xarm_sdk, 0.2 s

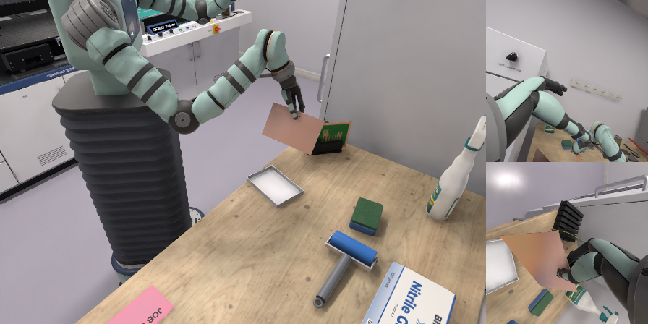R 536 -308 189, 14 -63 -76, 64 64 -42, 0, tips 13 33 104, 19 40 105, 4 43 105. L 502 40 494, -31 -93 -20, -83 37 -41, 81, tips 13 10 103, 18 -89 104, 3 -89 105. Camera 304 -1065 635, 8 78 -62, 99 -10 0
right.set_servo_cartesian([536.1, -307.8, 189.3, -151.3, 29.8, 150.4])
right.set_gripper_position(0)
right.move_thumb(12.9, 32.5, 104.3)
right.move_index(19.4, 40.3, 104.9)
right.move_middle(3.7, 43.1, 104.7)
left.set_servo_cartesian([501.6, 40.2, 493.9, -115.8, -62.7, -175.1])
left.set_gripper_position(850)
left.move_thumb(12.7, 10.3, 103.3)
left.move_index(17.8, -89.0, 104.3)
left.move_middle(3.4, -89.5, 105.3)

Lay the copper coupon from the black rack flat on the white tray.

right.set_servo_cartesian([517.3, -335.3, 164.9, -145.1, 30.2, 145.6])
right.move_thumb(18.2, 51.6, 96.2)
right.move_index(15.7, 28.1, 99.2)
right.move_middle(3.9, 36.8, 101.6)
left.set_servo_cartesian([501.4, 40.3, 493.9, -115.9, -62.7, -175.0])
